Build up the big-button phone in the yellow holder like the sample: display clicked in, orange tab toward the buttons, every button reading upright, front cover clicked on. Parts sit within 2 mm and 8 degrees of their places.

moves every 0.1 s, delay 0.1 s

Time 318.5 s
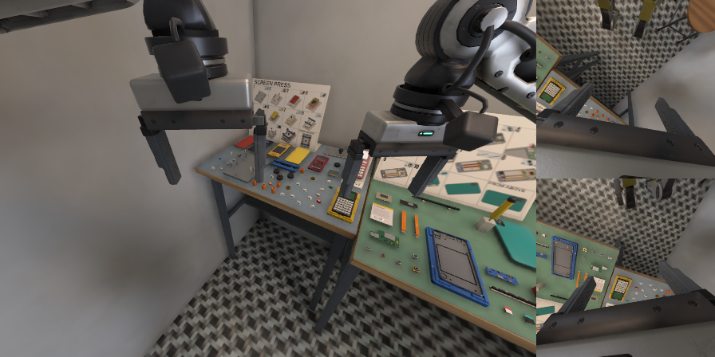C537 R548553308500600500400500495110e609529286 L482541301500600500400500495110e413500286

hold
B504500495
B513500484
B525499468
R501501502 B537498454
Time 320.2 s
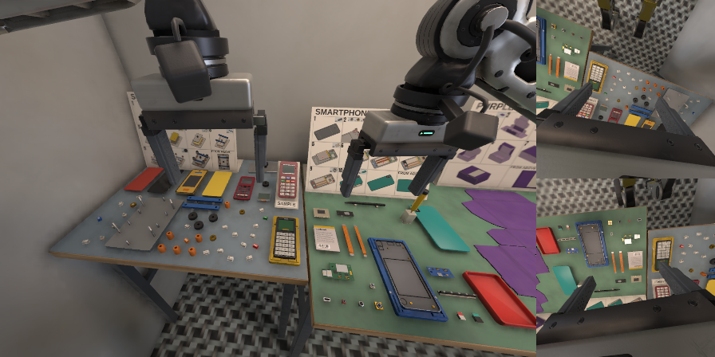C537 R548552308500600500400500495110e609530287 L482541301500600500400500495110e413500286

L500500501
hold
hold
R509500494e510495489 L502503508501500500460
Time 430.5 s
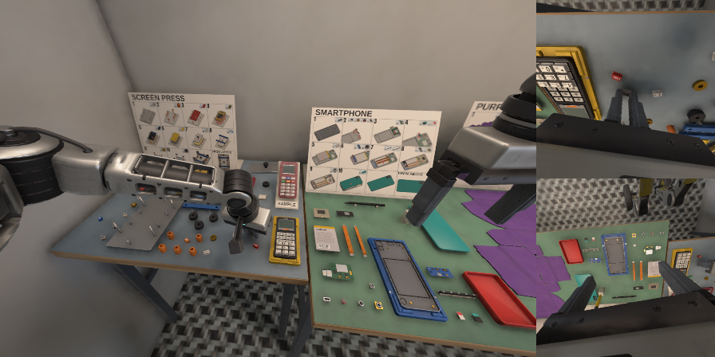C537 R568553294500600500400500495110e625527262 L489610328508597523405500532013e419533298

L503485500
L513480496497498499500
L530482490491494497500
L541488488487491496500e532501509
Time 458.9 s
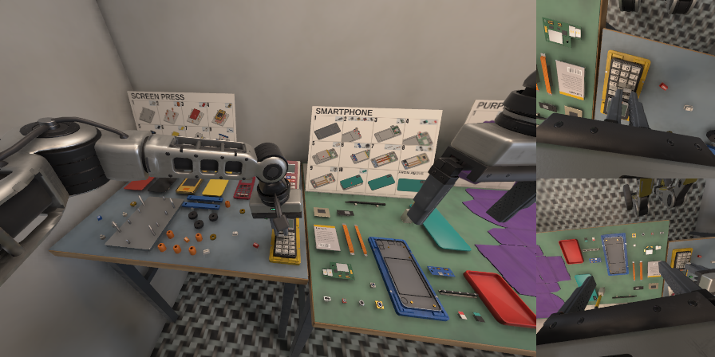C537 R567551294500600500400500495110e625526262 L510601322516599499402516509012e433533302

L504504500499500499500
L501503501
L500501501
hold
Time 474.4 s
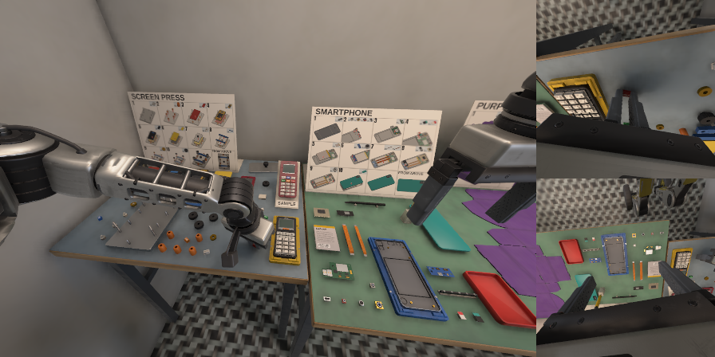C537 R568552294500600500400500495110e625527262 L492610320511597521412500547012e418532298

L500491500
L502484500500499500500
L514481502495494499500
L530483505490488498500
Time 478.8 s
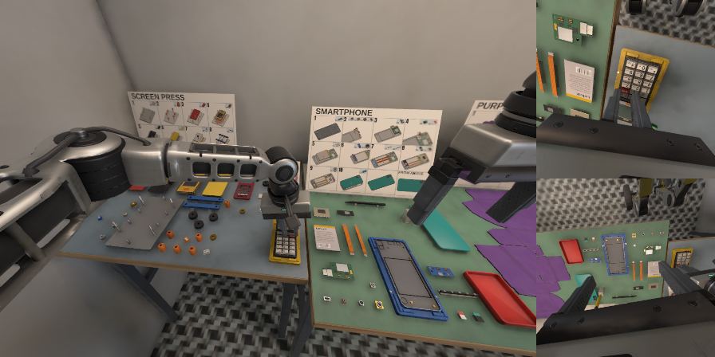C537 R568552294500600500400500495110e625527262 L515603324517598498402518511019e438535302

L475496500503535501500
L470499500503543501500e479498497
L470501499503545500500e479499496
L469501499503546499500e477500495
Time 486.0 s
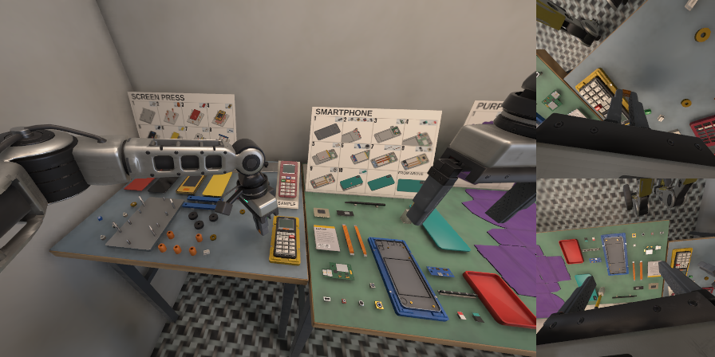C537 R567552294500600500400500495110e625527262 L499601324513599493429514569012e426534300

L527500500497457500500
L524501500497463499500
L519501500498470499500e513497502
L513502500499479499500
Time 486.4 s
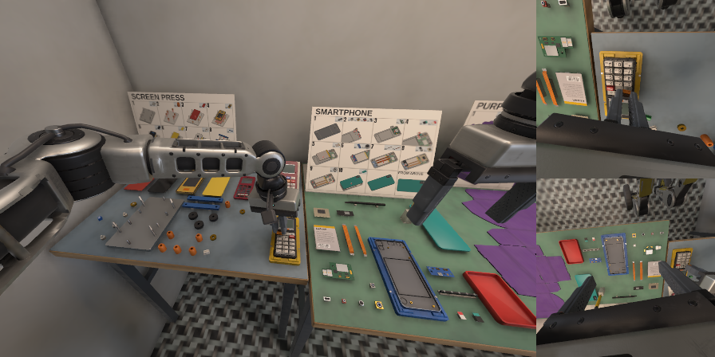C537 R567552294500600500400500495110e625527262 L509601324516599497404517524012e432535302

L507503500499489499500
L503504500
L501503500500499500500
hold
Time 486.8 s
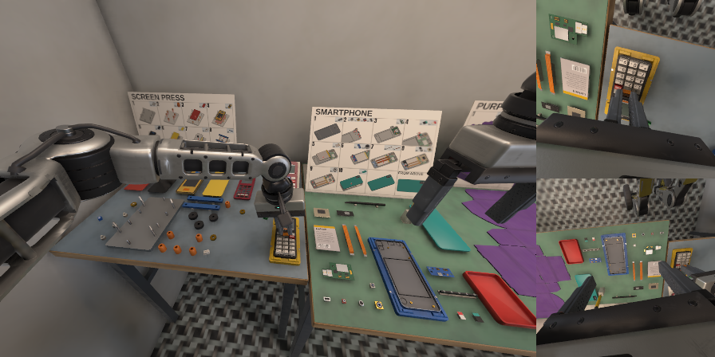C537 R568552294500600500400500495110e625527262 L512603324518598498402518510012e435534302

hold
L499501500
hold
L500500500
hold
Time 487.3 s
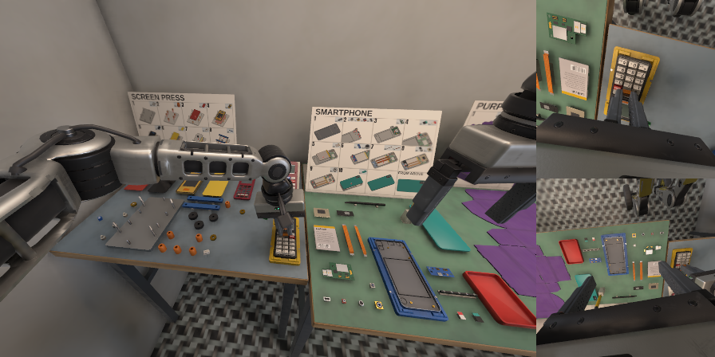C537 R568552294500600500400500495110e625527262 L511603324517598498402517509012e435535302

hold
L501501500
L501503499
L501504499
L500504499
L500504500
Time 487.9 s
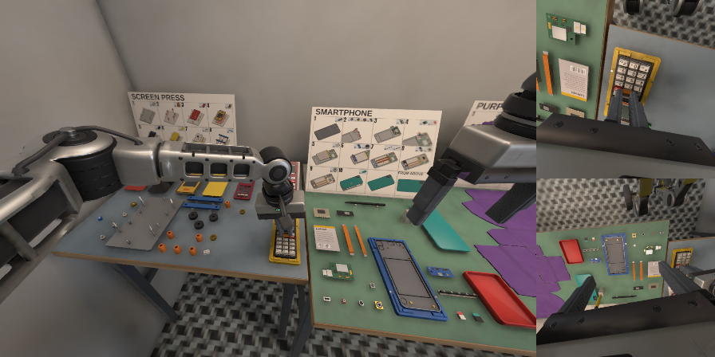C537 R568552294500600500400500495110e625527262 L512604324517598498402517509012e435535302

hold
L499501501
L499500502
L498500502
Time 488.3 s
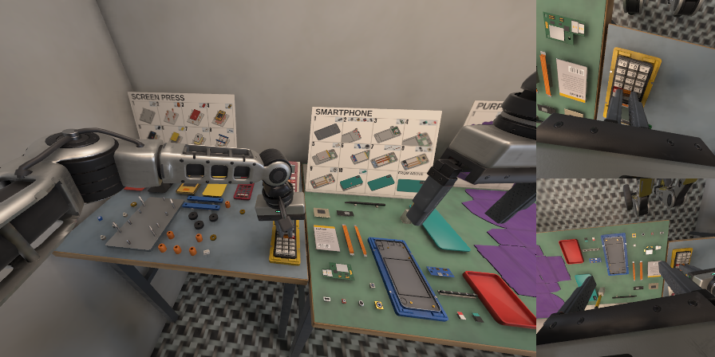C537 R568552294500600500400500495110e625527262 L512605324517598498402517509012e435536302

hold
L499500502
hold
hold
L499500501
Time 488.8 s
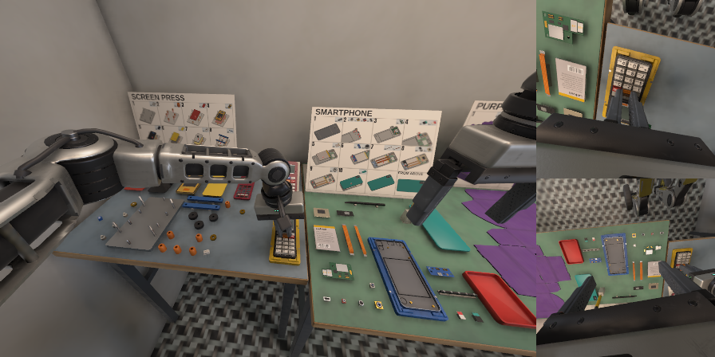C537 R567552294500600500400500495110e625527262 L511605324518598498402518509012e435536302

hold
hold
L499500501500500501515
L499500501500500501507
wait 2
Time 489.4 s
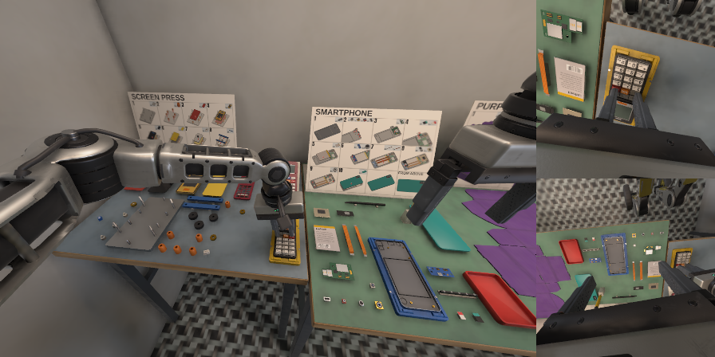C537 R568552294500600500400500495110e625527262 L511605325517599498402517509019e435536302

hold
hold
hold
hold
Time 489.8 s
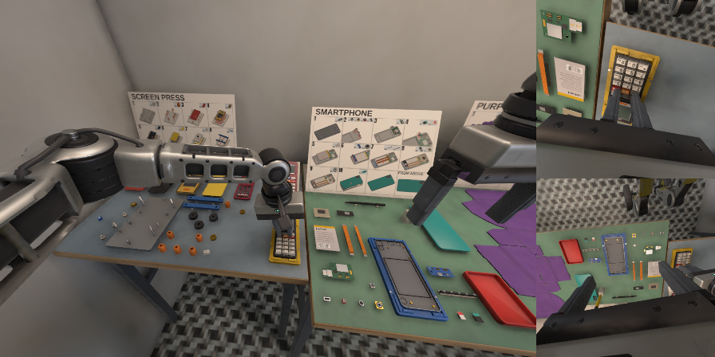C537 R568552294500600500400500495110e625527262 L511605325517599498402517509019e435536302

L500499500
L500496500
L496494505502501501500
L490493516506504503500
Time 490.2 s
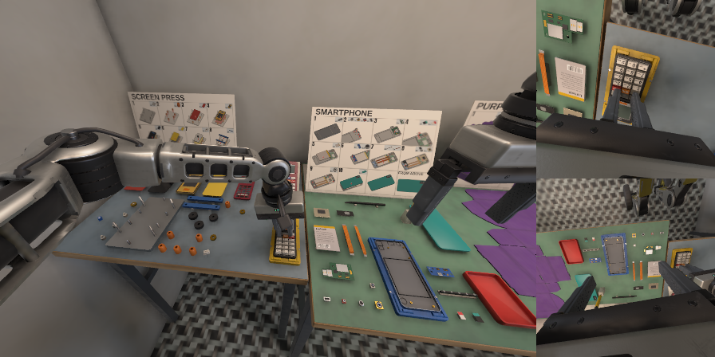C537 R568552294500600500400500495110e625527262 L511604325517599498402517510019e435535302

L482495528511508505500
L475497539515511506500e493491499
L474502540515511506500e491491498
L479508532512509505500
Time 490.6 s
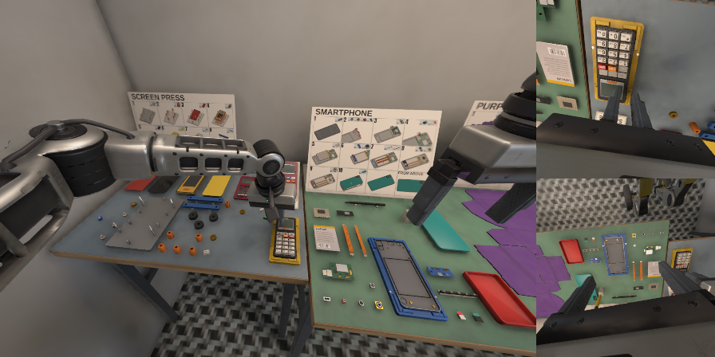C537 R568552294500600500400500495110e625527262 L502602338510599514403506524019e432531301

L487510520508505503500
L495510508504502501500
L499507502
hold
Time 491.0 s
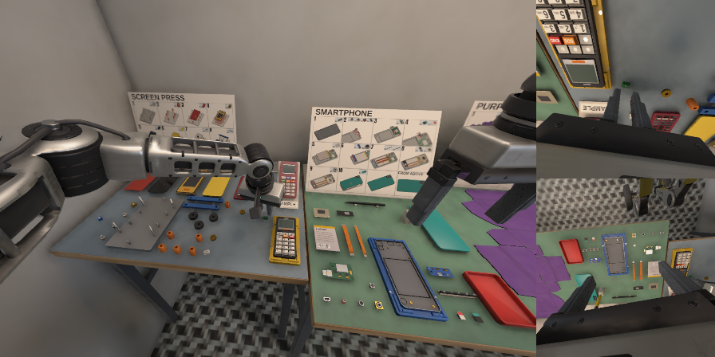C537 R568552294500600500400500495110e625527262 L497606345507597523405500531019e431533301

hold
L501501500
hold
hold
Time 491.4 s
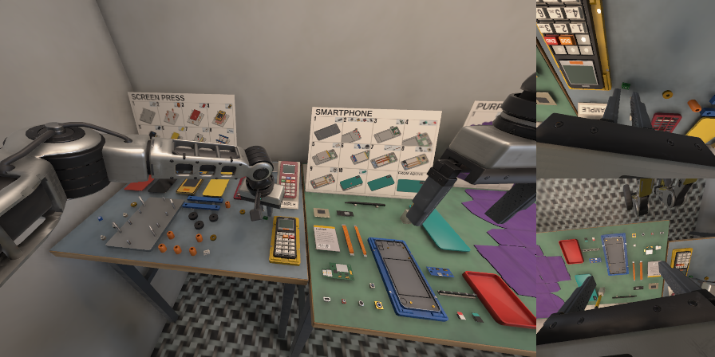C537 R568552294500600500400500495110e625527262 L498607346507597523405500531019e432533301

hold
L501501498505500498500
L501501496510500497500
L501503496507500497500
L501505498
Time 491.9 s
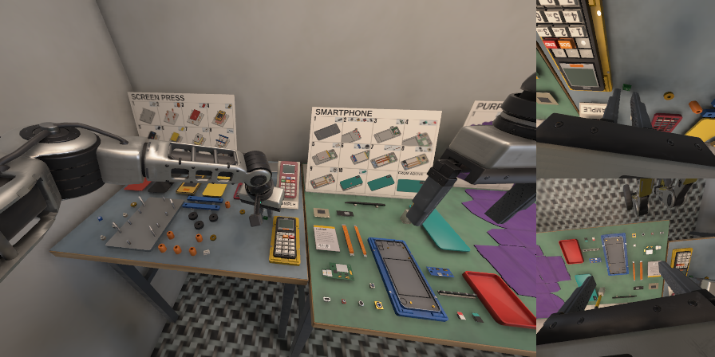C537 R568552294500600500400500495110e625527262 L498607344510594532405499531019e429533301

L500507500
L500506501
hold
hold
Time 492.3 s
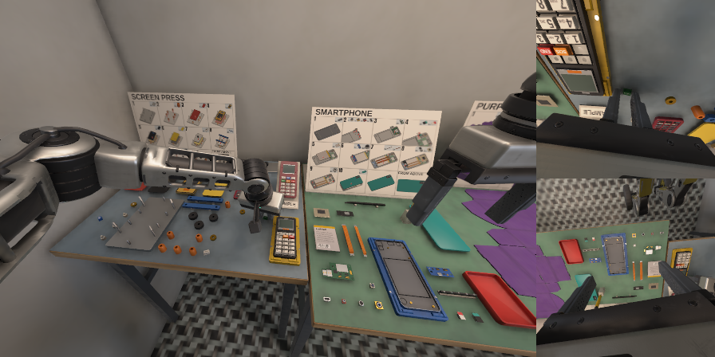C537 R568552294500600500400500495110e625527262 L498610344511594532405500531019e429535301

L500500500
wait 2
L500500500501500500492
hold
L500500500500500500493
hold
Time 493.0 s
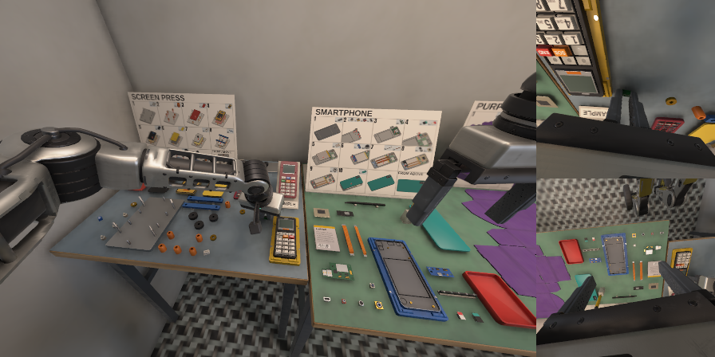C537 R568552294500600500400500495110e625527262 L498610344511594533405500531013e429535301

hold
L500500500500500500495
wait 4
L500495500
L500487500
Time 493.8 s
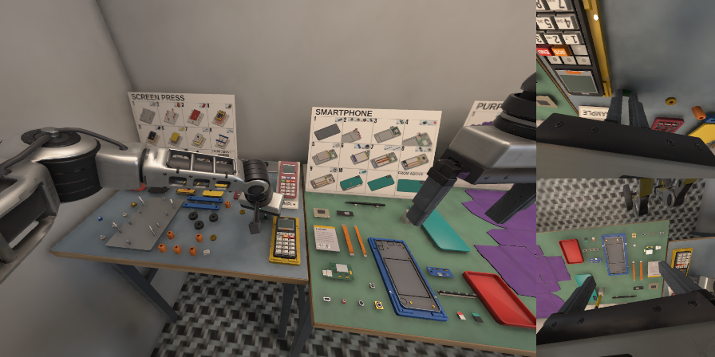C537 R568552294500600500400500495110e625527262 L498609344511594533405500531013e429534301

L503481494497498499500
L509480481492495498500
L513485472488492496500e503491500
L516493467486490495500
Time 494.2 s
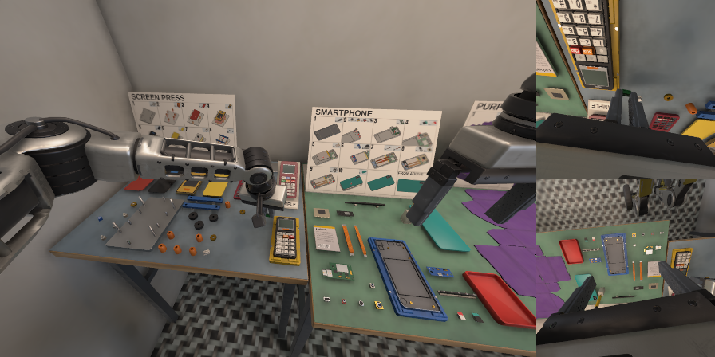C537 R568552294500600500400500495110e625527262 L501601337512596524403506524013e429530301

L515499468487490495500
L512501473489492495500
L508502481492495496500
L505504490496497498500
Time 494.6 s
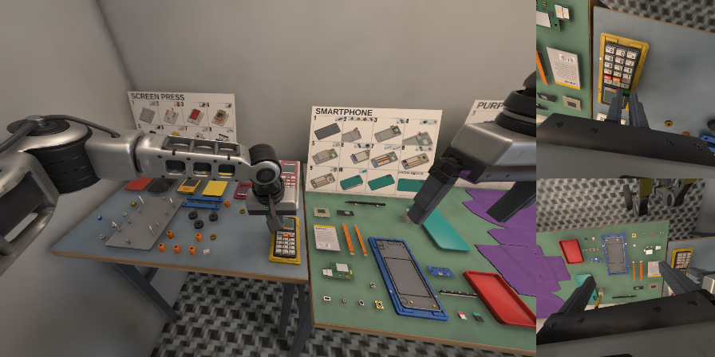C537 R567552294500600500400500495110e625527262 L507601326517598510402516510013e430532301

L502505497
L500503499
hold
hold
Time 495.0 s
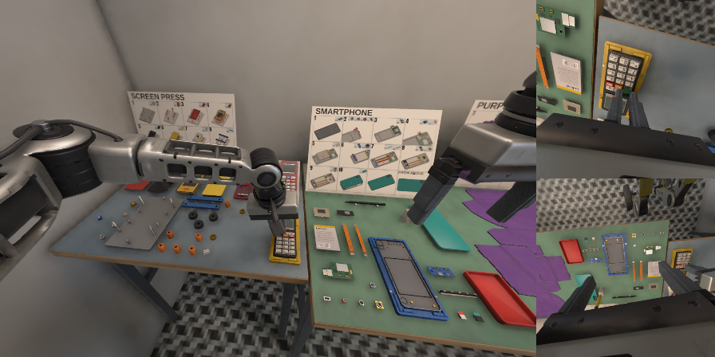C537 R568552294500600500400500495110e625527262 L507602325518598509402517509013e430533301

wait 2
L500503500495501500500
L501506500490502500500
L501507499492501500500
L500505499
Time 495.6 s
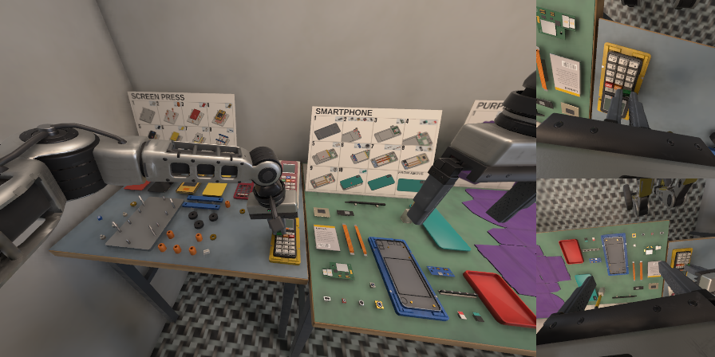C537 R568552294500600500400500495110e625527262 L508604325518598500402518509013e431535301

L499503499
L499502500
L500501501
L499501502
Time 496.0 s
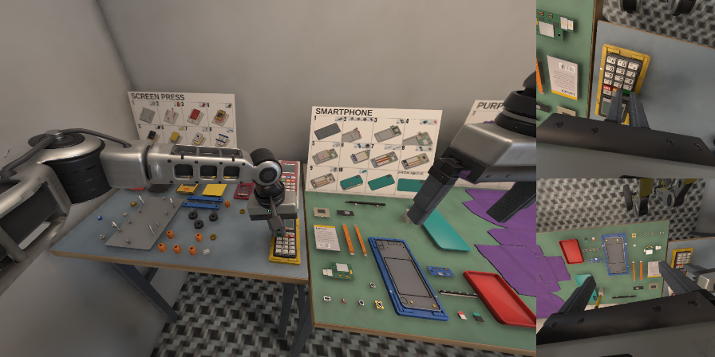C537 R568552294500600500400500495110e625527262 L507605325518598499402518509013e431536301

L499501502
L498501502
hold
L499501501
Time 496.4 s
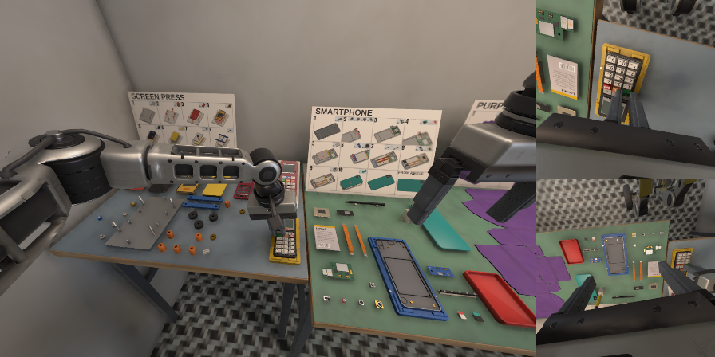C537 R568552294500600500400500495110e625527262 L507605325518598499402518509013e431536301

hold
hold
hold
L500500500500500500500
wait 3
L500500500500500500514
L500500500500500500507
hold
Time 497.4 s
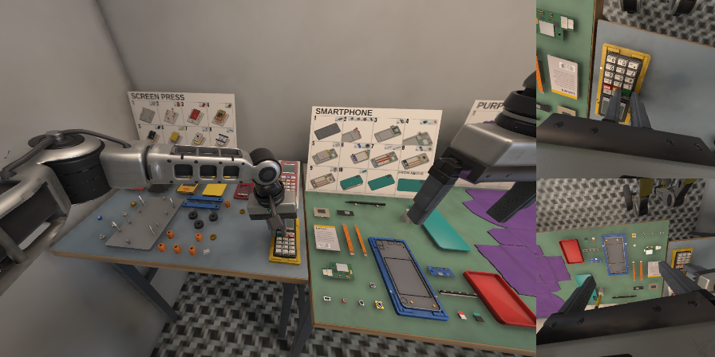C537 R568552294500600500400500495110e625527262 L507605325518598499402518509027e431536301

hold
hold
L499500501
L499499501501500501500
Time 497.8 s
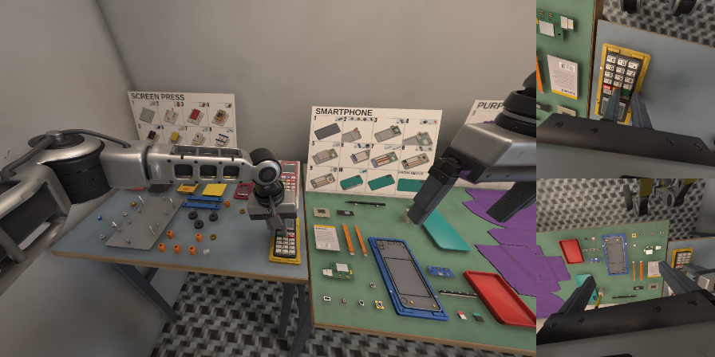C537 R568552294500600500400500495110e625527262 L507605325518598499402518509020e431536301

L500497501
L499494503501499501500
L495492512502494502500
L489493524505486504500
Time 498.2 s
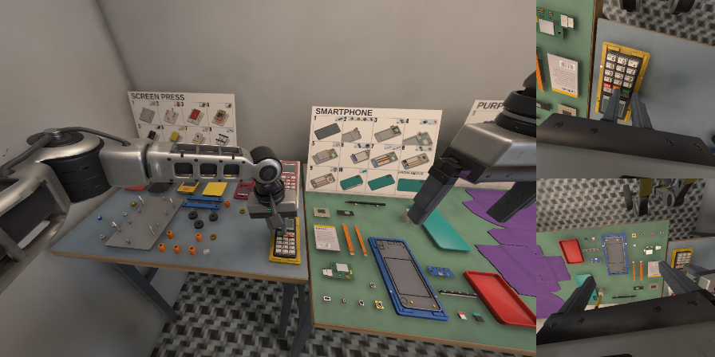C537 R567552294500600500400500495110e625527262 L507603326517599500402517508020e431535301

L483497538509478507500
L479501546510473509500
L478502545509472510500e518493502
L481503537508476510500e521495502
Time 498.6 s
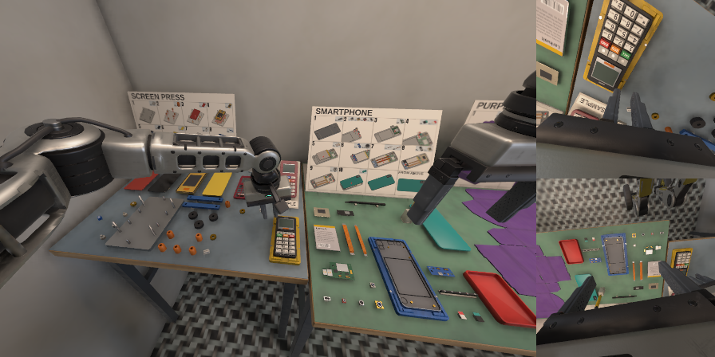C537 R568552294500600500400500495110e625527262 L499602343502599516403506475020e436531302

L486507526506484507500e517502502
L492512515503490504500e512506501
L496511507
L500506502
